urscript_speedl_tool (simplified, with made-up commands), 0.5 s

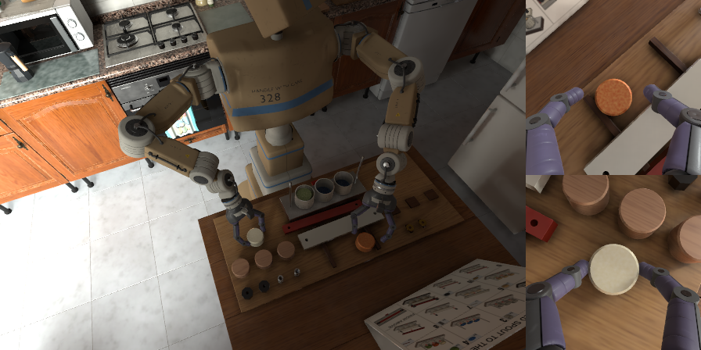R -92 920 395, 37 85 -38, -71 0 -70, 53, tips 0 -35 146, 0 34 147. L 268 872 369, -20 81 -55, -94 0 34, 70, tips 0 43 146, 0 -43 147. Base. Camera 963, -6 82 57, 100 7 0

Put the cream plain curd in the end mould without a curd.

right: speedl(in_tool([0.018, -0.004, -0.021, 0.00, 0.00, 0.00]), a=5)
right: rq_move(181)
right: set_thumb([0.000, 0.014, -0.003])
right: set_index([0.000, -0.016, -0.005])
left: speedl(in_tool([0.002, -0.014, -0.026, 0.00, 0.00, 0.00]), a=5)
left: rq_move(115)
left: set_thumb([0.000, 0.000, 0.000])
left: set_index([0.000, 0.000, 0.000])
set_base([0.000, 0.000, 0.000])
